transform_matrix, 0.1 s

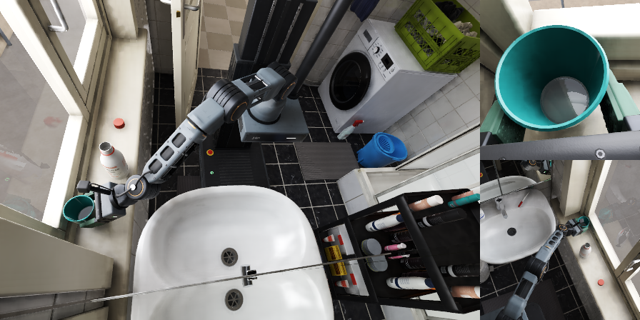R 472 -629 86, 16 -85 -50, -98 -18 1, 69. Camera 694 -370 811, -45 26 -86, 14 97 22
matrix: 0.096 -0.983 0.156 0.472 -0.490 -0.183 -0.852 -0.629 0.866 0.005 -0.500 0.086; gripper: 0.069

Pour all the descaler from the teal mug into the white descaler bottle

matrix: 0.095 -0.983 0.155 0.472 -0.490 -0.182 -0.852 -0.629 0.866 0.005 -0.500 0.116; gripper: 0.059
